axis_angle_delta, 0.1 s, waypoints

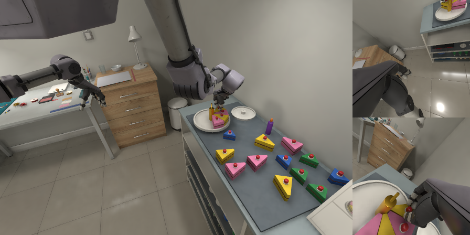R 538 -217 90, 4 0 -100, 75 66 3, 16, tips 15 30 125, 22 62 125, 5 62 126, -12 43 56, -28 40 51. L 167 305 212, -33 4 -94, -94 5 34, 96, tips 15 12 123, 26 -105 124, 5 -106 125, -16 -106 122, -40 -102 103. Base. Camera -237 -426 604, 68 44 -58, 47 -88 -11

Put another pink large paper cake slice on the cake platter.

right position: -0.2 -0.4 1.4; gripper: 1.7; thumb: 0.0 0.1 0.0; index: 0.0 0.0 0.0; middle: 0.0 0.0 0.0; ring: 0.0 -0.3 0.9; little: 0.0 -0.2 0.6
left position: 0.0 0.0 0.0; rotation: -0.12 -0.98 -0.16 0.6
base: 0.0 0.0 0.0
